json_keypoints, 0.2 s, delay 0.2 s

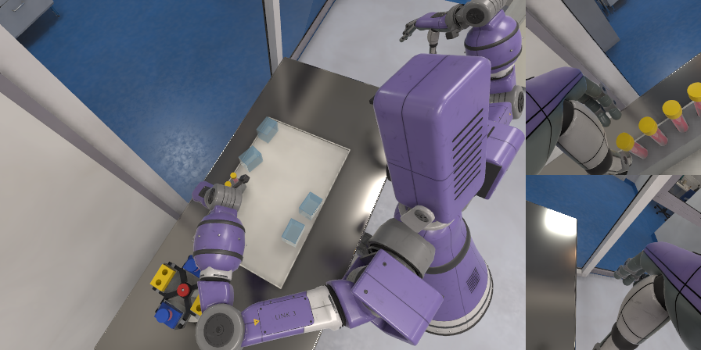R 323 -517 283, 0 0 -100, 96 -27 0, 96, tips 15 -12 123, 21 106 124, 4 106 125, -12 107 122. L 543 240 146, 0 0 -100, -99 -13 0, 40, tips 15 -20 124, 24 -75 125, 6 -75 125, -10 -40 66. Base. Camera 150 319 1030, 34 -25 -91, -76 -64 -11
{"right": {"points": [322.4, -516.7, 402.6, 266.7, -501.8, 282.4, 378.6, -532.6, 282.8], "thumb": [15.0, -12.0, 123.1], "index": [21.1, 105.7, 124.2], "middle": [4.0, 106.2, 125.3], "ring": [-12.5, 106.7, 121.6]}, "left": {"points": [542.8, 239.6, 265.9, 513.1, 236.0, 145.9, 572.8, 244.1, 145.9], "thumb": [15.1, -20.0, 124.1], "index": [24.0, -75.4, 125.2], "middle": [6.1, -75.2, 125.1], "ring": [-9.8, -40.1, 65.9]}, "base": [0.0, 0.0, 0.000]}

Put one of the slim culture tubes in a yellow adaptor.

{"right": {"points": [322.5, -516.6, 402.7, 266.9, -501.8, 282.5, 378.7, -532.5, 282.9], "thumb": [14.9, -11.9, 123.1], "middle": [3.9, 106.2, 125.3], "ring": [-12.6, 106.7, 121.6]}, "left": {"points": [542.4, 240.7, 243.3, 518.2, 237.8, 123.3, 567.2, 244.4, 123.4], "thumb": [16.0, -28.6, 123.1], "index": [23.7, -69.9, 125.2], "middle": [6.1, -69.3, 124.1], "ring": [-9.8, -40.1, 64.9]}, "base": [0.1, 0.0, 0.000]}
